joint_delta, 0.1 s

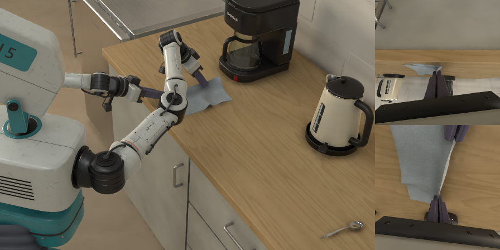R joints 92 21 -76 42 -130 87 -117, 725 -354 910, 37 -40 -84, 71 70 -2, 2. L joints 90 0 -97 74 -131 31 -118, 610 -234 908, 57 -68 -46, 69 70 -17, 3. Torso joints 236. Camera -941 -681 2126, 75 17 -64, 25 -97 3

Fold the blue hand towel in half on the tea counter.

R498489507483504476502501 L504512494494524484478501
